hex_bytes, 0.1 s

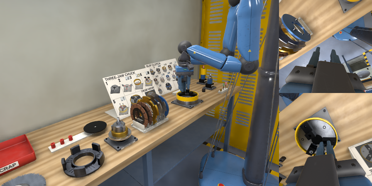R 299 423 1242, 0 100 0, -92 0 -40, 12. L 239 315 974, -1 100 0, 100 1 -5, 38. Base. Camera 533, -2 33 95, 100 7 0

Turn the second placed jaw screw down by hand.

7FE7FD7F4800802ADCFFF80080080080080080098C800800800
